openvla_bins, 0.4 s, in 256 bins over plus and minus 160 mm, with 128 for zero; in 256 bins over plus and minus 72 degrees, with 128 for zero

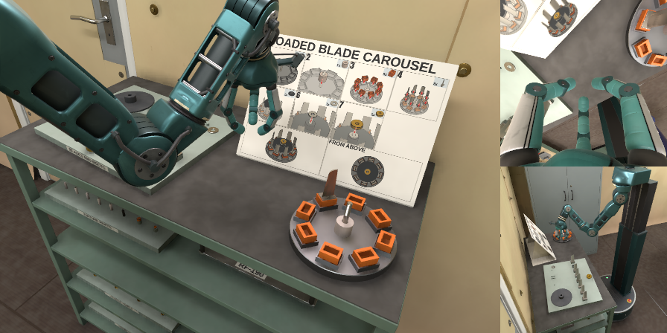R 3 -84 734, -2 81 59, -9 59 -81, 31, tips 0 -23 152, 20 12 152, -21 12 152. Base. Camera 523, 4 -80 -59

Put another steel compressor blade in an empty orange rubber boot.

50 100 161 131 99 108 53 128 128 128 128 128 128 128 128 128 128 128 128
